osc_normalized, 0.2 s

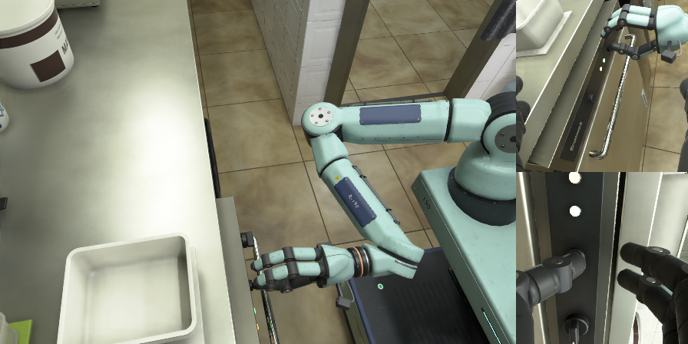R 641 -30 863, 100 -1 0, 0 0 100, 33, tips 0 -28 176, 15 27 178, -15 28 178. L 545 215 989, 44 -76 -48, -89 -31 -33, 152, tips 0 92 177, 15 -91 178, -15 -91 178. Camera 716 219 1575, -13 -57 -81, -98 19 2

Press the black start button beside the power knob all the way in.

[0.011, 0.000, -0.002, 0.000, 0.000, 0.000, 0.56, 0.000, 0.000, 0.000, 0.000, 0.000, 0.000, 0.000, 0.000, 0.000, 0.000, 0.001, 0.000, 0.000, 0.000, 0.000, -1.00, 0.000, 0.000, 0.000, 0.000, 0.000, 0.000, 0.000, 0.000, 0.000]
